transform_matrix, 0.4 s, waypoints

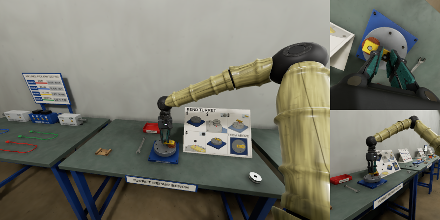R 685 -211 108, 0 0 -100, 23 97 0, 20. Base. Camera 138 -30 533, 88 -29 -37, -32 -95 0
matrix: -0.972 0.233 0.004 0.685 0.233 0.972 0.003 -0.211 -0.004 0.004 -1.000 0.108; gripper: 0.020
base: 0.000 0.000 0.000

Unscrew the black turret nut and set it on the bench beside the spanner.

matrix: -0.433 0.901 0.006 0.684 0.901 0.433 0.003 -0.211 0.000 0.007 -1.000 0.108
